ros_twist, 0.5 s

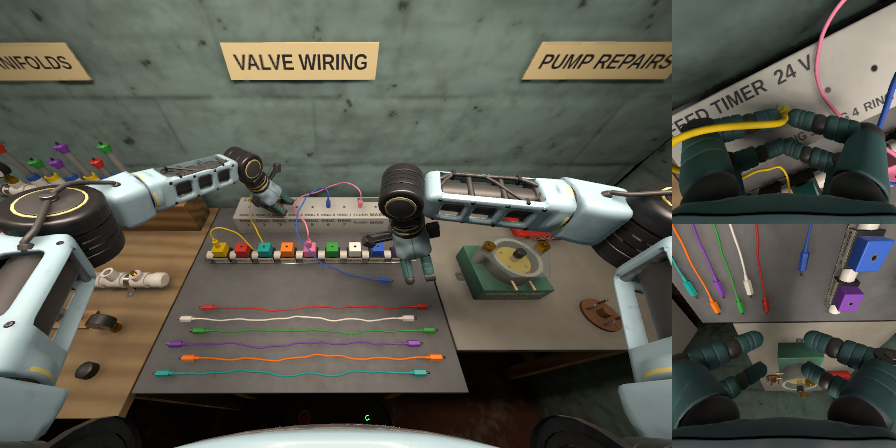R 392 -178 157, 0 -34 -94, 100 0 0, 35, tips 19 -26 110, 19 25 109, -19 25 110, -19 -25 110. L 645 185 81, 29 -15 -94, -44 -90 0, 4, tips 19 10 106, 19 -10 106, -19 -4 109, -19 4 109. Base. Head 0 49. Camera 125 -2 592, 66 0 -75, 0 -100 0

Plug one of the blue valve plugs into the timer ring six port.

right_twist: {linear: {x: 0.002, y: 0.000, z: -0.001}, angular: {x: 0.00, y: 0.00, z: 0.00}}
right_gripper: {position: 0.035}
right_thumb: {thumb_x: 0.000, thumb_y: 0.000, thumb_z: 0.000}
right_index: {index_x: 0.000, index_y: 0.000, index_z: 0.000}
right_middle: {middle_x: 0.000, middle_y: 0.000, middle_z: 0.000}
right_ring: {ring_x: 0.000, ring_y: 0.000, ring_z: 0.000}
left_twist: {linear: {x: 0.002, y: 0.000, z: 0.024}, angular: {x: 0.00, y: 0.00, z: 0.00}}
left_gripper: {position: 0.000}
left_thumb: {thumb_x: 0.000, thumb_y: -0.003, thumb_z: -0.002}
left_index: {index_x: 0.000, index_y: 0.003, index_z: -0.003}
left_middle: {middle_x: 0.000, middle_y: 0.002, middle_z: -0.006}
left_ring: {ring_x: 0.000, ring_y: -0.002, ring_z: -0.006}
cmd_vel: {linear: {x: 0.000, y: 0.000}, angular: {z: 0.000}}
head: {pan: 0.00, tilt: 0.00}
